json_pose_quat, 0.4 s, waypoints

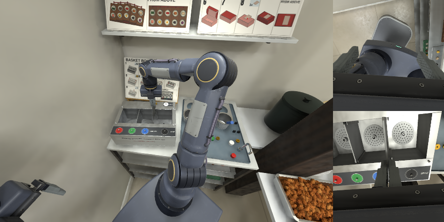R 427 -370 267, 0 0 -100, -75 -66 0, 2. L 252 157 381, 0 0 -100, 34 -94 0, 110. Base. Head -47 48. Camera 26 -58 765, 45 -49 -75, -73 -68 0
{"right": {"position": [0.427, -0.370, 0.267], "rotation": [0.001, -0.910, 0.414, 0.002], "gripper": 0.002}, "left": {"position": [0.252, 0.157, 0.381], "rotation": [0.001, 0.985, 0.172, 0.001], "gripper": 0.110}, "base": [0.000, 0.000, 0.000], "head": [-0.819, 0.839]}

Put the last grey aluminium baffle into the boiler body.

{"right": {"position": [0.426, -0.370, 0.257], "rotation": [0.000, -0.908, 0.419, 0.000], "gripper": 0.000}, "left": {"position": [0.251, 0.157, 0.381]}, "base": [0.000, 0.000, 0.001]}
